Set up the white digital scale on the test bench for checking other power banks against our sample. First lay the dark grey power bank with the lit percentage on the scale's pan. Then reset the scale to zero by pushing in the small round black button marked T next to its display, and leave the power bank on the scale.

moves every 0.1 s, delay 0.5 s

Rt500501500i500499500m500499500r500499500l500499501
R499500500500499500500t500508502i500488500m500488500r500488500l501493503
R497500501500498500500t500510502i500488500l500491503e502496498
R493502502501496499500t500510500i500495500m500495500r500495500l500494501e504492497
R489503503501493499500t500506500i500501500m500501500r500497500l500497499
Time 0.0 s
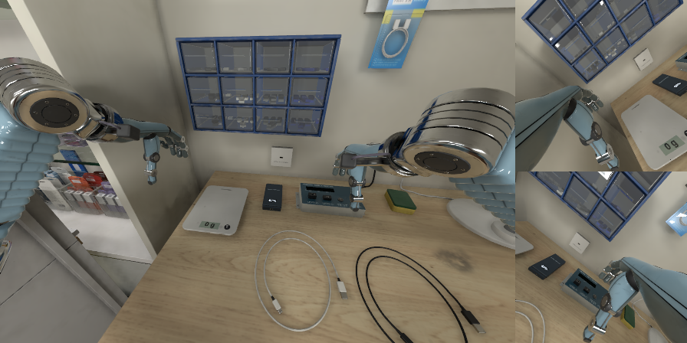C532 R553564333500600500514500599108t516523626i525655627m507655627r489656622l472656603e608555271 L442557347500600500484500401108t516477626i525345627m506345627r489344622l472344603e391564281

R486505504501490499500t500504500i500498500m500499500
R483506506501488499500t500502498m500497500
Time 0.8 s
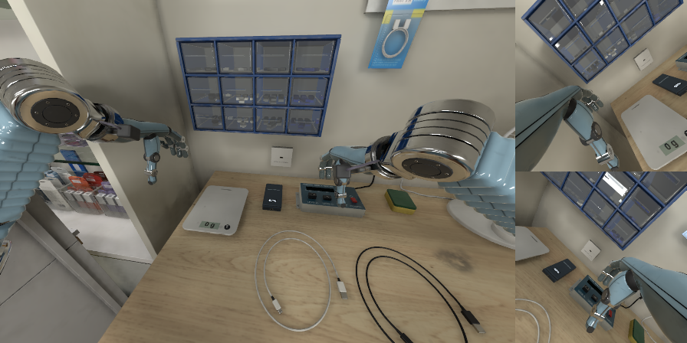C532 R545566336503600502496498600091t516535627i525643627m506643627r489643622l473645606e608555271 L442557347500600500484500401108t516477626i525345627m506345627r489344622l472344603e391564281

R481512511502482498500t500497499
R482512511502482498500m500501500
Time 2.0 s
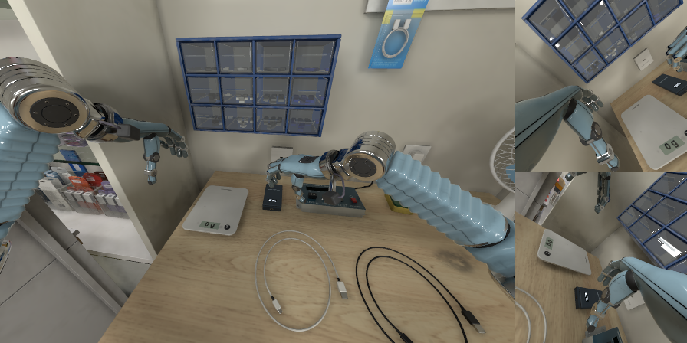C532 R521581351508598515426495568090t516536627i525642628m506642628r489643622l473645606e601565276 L442557347500600500484500401108t516477626i525345627m506345627r489344622l472344603e391564281

R494514512502485498500
R496513512502486498500
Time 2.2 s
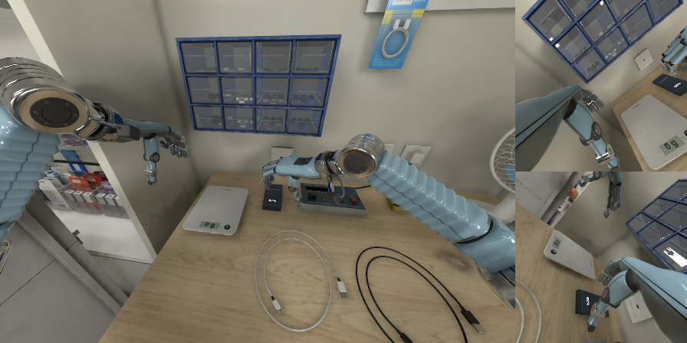C532 R518584354507598518418496557090t516536627i525642628m506642628r489643622l473645606e599566278 L442557347500600500484500401108t516477626i525345627m506345627r489344622l472344603e391564281

R497510511502488498500
R498508508502490498500
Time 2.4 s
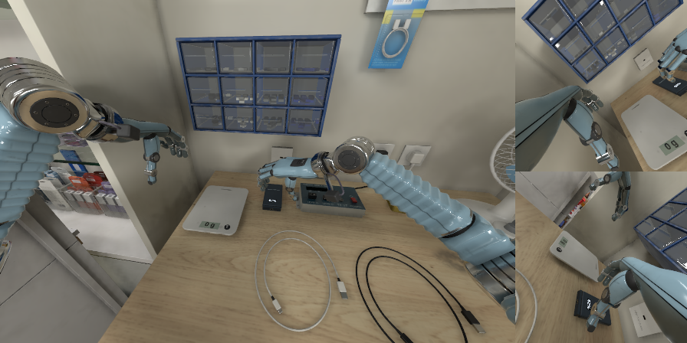C532 R516588357506598520411496545090t516536627i525642628m506642628r489643622l473645606e596567280 L442557347500600500484500401108t516477626i525345627m506345627r489344622l472344603e391564281

R498506505502493498500
R499504504501496499500
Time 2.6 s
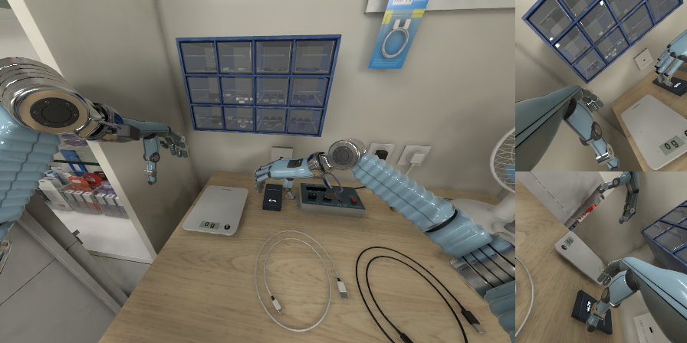C532 R514591360505597522406497534090t516536627i525642628m506642628r489643622l473645606e592567283 L442557347500600500484500401108t516477626i525345627m506345627r489344622l472344603e391564281

R500502502500498500500
hold
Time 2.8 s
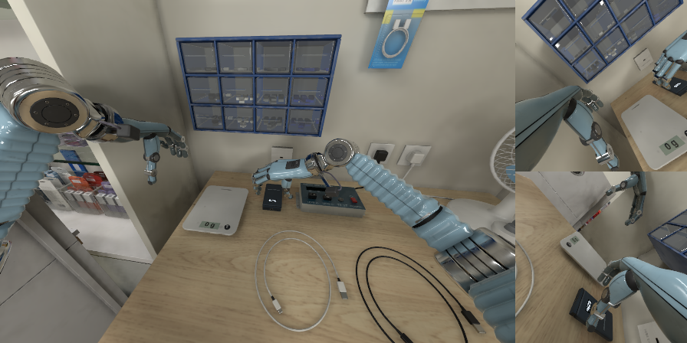C532 R513593363504597524403498524090t516536627i525642628m506642628r489643622l473645606e588568286 L442557347500600500484500401108t516477626i525345627m506345627r489344622l472344603e391564281

hold
hold
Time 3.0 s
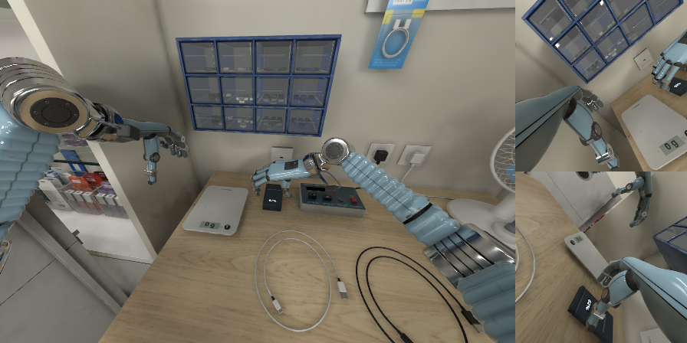C532 R513595364504597525401499517090t516536627i525642628m506642628r489643622l473645606e585568288 L442557347500600500484500401108t516477626i525345627m506345627r489344622l472344603e391564281

hold
R501502502
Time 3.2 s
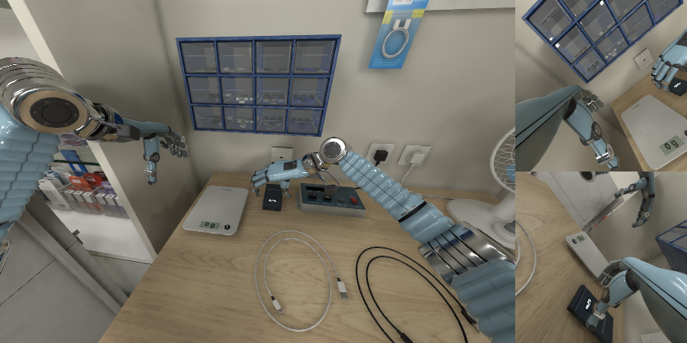C532 R513596365503597526401500514090t516536627i525642628m506642628r489643622l473645606e584568289 L442557347500600500484500401108t516477626i525345627m506345627r489344622l472344603e391564281

R501504504
R501506508
R502508510
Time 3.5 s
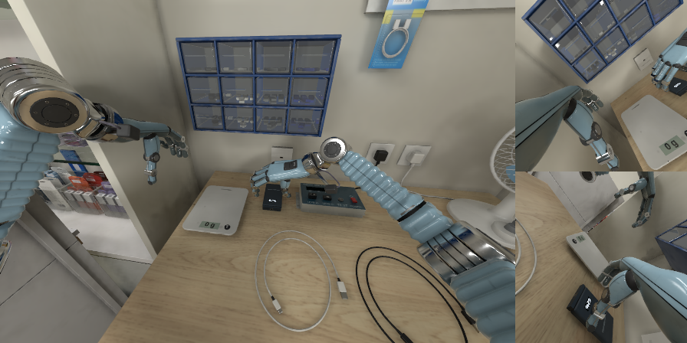C532 R513596365503597526401500514090t516536627i525642628m506642628r489643622l473645606e583568289 L442557347500600500484500401108t516477626i525345627m506345627r489344622l472344603e391564281

R502510512499500501500
R502510512
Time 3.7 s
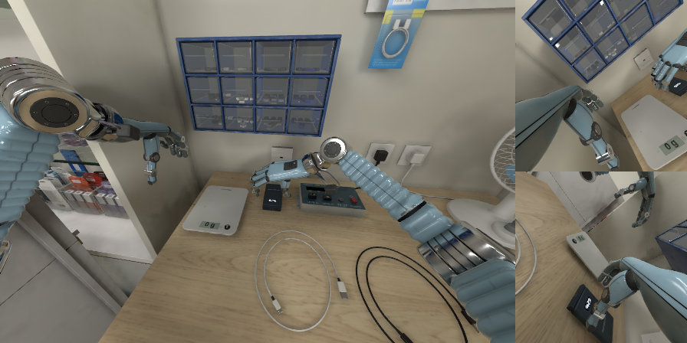C532 R513596365503597526401500514090t516536627i525642628m506642628r489643622l473645606e583568289 L442557347501600500484500401108t516477626i525345627m506345627r489344622l472344603e391564281

R502510511499500501500
R503509510
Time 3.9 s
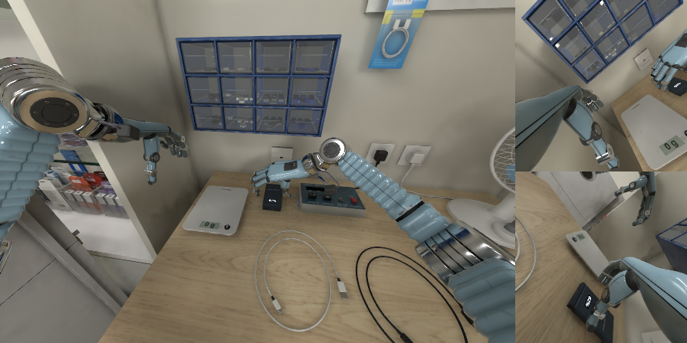C532 R513597367503597525401500514090t516536627i525642628m506642628r489643622l473645606e583568289 L442557347500600500484500401108t516477626i525345627m506345627r489344622l472344603e391564281

R502508508
R501507506500500500500
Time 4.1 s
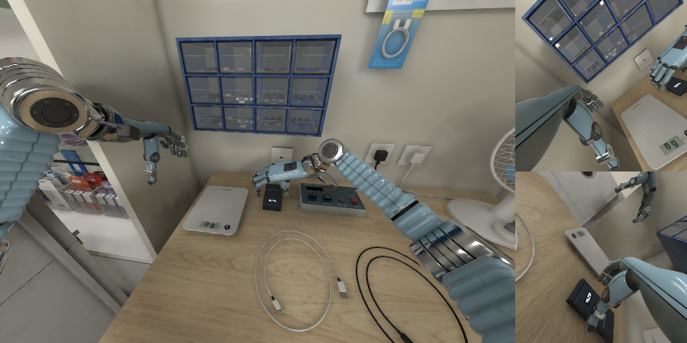C532 R514600370503597525401499514090t516536627i525642628m506642628r489643622l473645606e580568291 L442557347500600500484500401108t516477626i525345627m506345627r489344622l472344603e391564281

R500505504
R501503502
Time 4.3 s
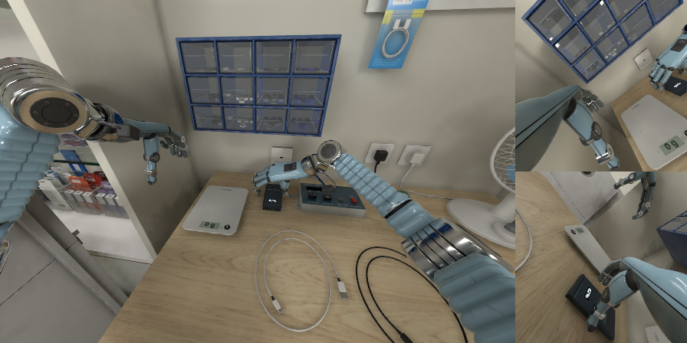C532 R514602372502597524401499514090t516536627i525642628m506642628r489643622l473645606e578568291 L442557347500600500484500401108t516477626i525345627m506345627r489344622l472344603e391564281

R501501500500500500500
hold
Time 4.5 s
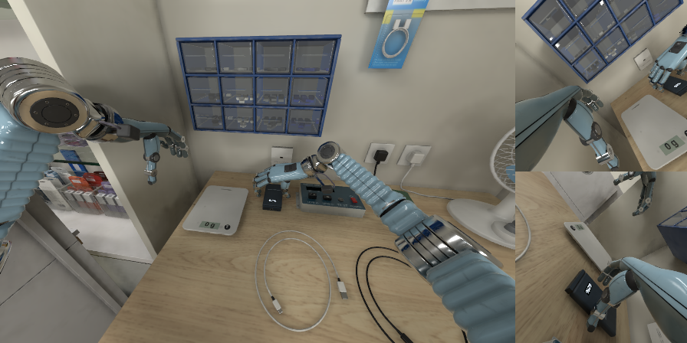C532 R514604374502597523401498514090t516536627i525642628m506642628r489643622l473645606e576568292 L442557347500600500484500401108t516477626i525345627m506345627r489344622l472344603e391564281

R500500500
hold
